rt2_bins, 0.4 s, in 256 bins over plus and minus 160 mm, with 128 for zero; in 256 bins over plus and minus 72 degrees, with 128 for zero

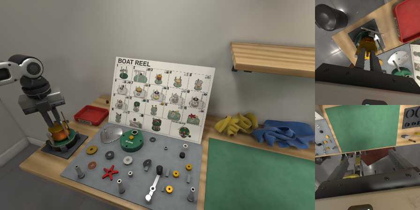R 370 -330 362, 0 0 -100, 0 -100 0, 110. L 443 472 109, 0 0 -100, 71 -70 0, 14. Base. Head 13 36. Camera 126 20 481, 79 18 -58, 23 -97 0

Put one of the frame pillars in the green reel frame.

0 128 128 128 128 128 128 0 118 115 169 128 128 132 222 128 128 128 128 128
